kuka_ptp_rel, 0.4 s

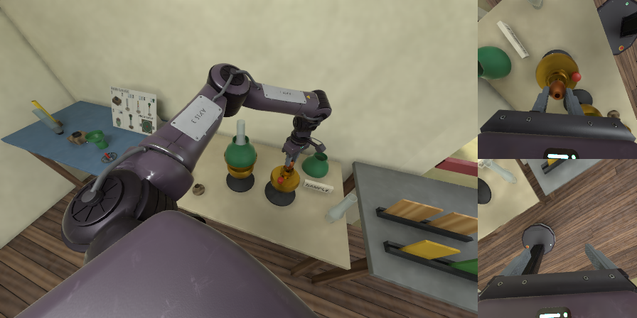R joints 3 130 20 122 -84 46 131, 353 -330 518, 0 0 -100, 0 -100 0, 110. L joints 100 24 -120 63 -71 20 -152, 604 211 266, 0 0 -100, -98 21 0, 32. Torso joints 846. Base. Head 44 48. Camera 110 54 797, 48 47 -74, 69 -72 0

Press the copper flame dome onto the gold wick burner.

L: PTP_REL {A1 -2.15, A2 -0.32, A3 -0.42, A4 -0.91, A5 1.86, A6 -0.88, A7 0.06}
L: GRIP(22.2)
